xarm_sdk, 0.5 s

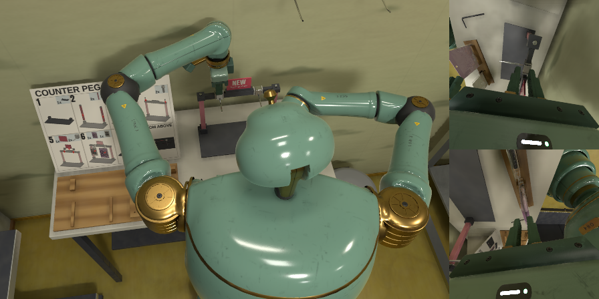R 346 5 174, -20 31 -93, -86 -51 1, 14. L 522 159 250, 1 -1 -100, 98 19 0, 16. Base. Camera -277 90 1232, 51 3 -86, 6 -100 0
right.set_servo_cartesian([346.0, 4.6, 173.7, 179.5, 21.7, -59.3])
right.set_gripper_position(105)
left.set_servo_cartesian([522.1, 159.2, 249.7, 179.8, 0.7, 100.8])
left.set_gripper_position(125)
base.move(0.0, 0.0, 0.0)

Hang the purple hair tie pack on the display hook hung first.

right.set_servo_cartesian([344.8, 6.5, 169.2, 179.5, 21.6, -59.2])
left.set_servo_cartesian([469.4, 161.9, 275.9, 179.8, 9.8, 100.9])
base.move(-0.1, 0.1, 0.0)
